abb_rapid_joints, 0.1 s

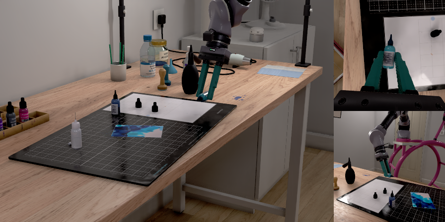R joints -69 72 -23 69 48 60 47, 538 577 819, -28 32 -91, 73 68 2, 24. Camera -914 1070 1249, 92 -24 -30, -25 -97 1
MoveAbsJ [-69.2,72.0,-22.6,68.7,47.9,59.5,47.4], vmax, fine, tool0;
g_MoveTo 23.6;

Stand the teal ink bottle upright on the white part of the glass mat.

MoveAbsJ [-67.1,73.5,-21.2,68.7,46.5,60.3,43.2], vmax, fine, tool0;
g_MoveTo 19.0;
